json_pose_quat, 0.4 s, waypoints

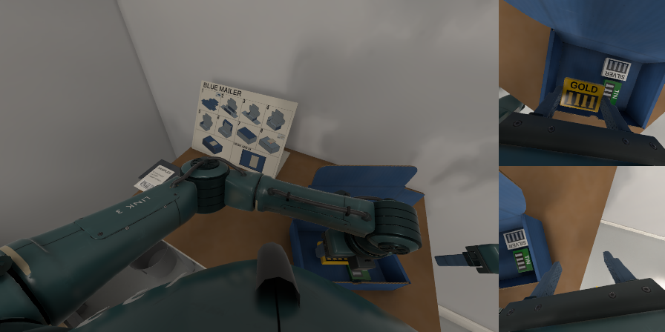R 301 -457 121, 27 3 -96, 10 -99 0, 78. L 295 -181 111, 17 3 -99, 10 -99 -1, 69. Base. Camera 110 8 574, 70 7 -71, 10 -99 0
{"right": {"position": [0.301, -0.457, 0.121], "rotation": [0.007, -0.989, -0.052, -0.135], "gripper": 0.078}, "left": {"position": [0.295, -0.181, 0.111], "rotation": [0.008, -0.995, -0.051, -0.085], "gripper": 0.069}, "base": [0.000, 0.000, 0.000]}

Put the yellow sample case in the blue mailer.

{"left": {"position": [0.299, -0.178, 0.029], "rotation": [0.008, -0.995, -0.047, -0.085], "gripper": 0.060}}
